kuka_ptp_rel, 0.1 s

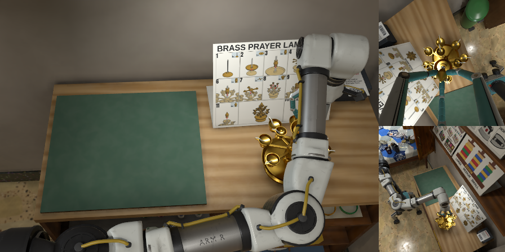R joints 85 86 -64 77 86 -103 -134, 434 -749 281, 11 1 -99, -55 83 -6, 24, tips 0 -19 199, 16 9 199, -15 9 198. Torso joints 367. Base. Camera -172 -360 1183, 55 -6 -83, -7 -100 3

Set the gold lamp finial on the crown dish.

PTP_REL {A1 -0.13, A2 0.05, A3 -0.06, A4 -0.25, A5 0.23, A6 0.30, A7 -0.23}
GRIP(9.1)
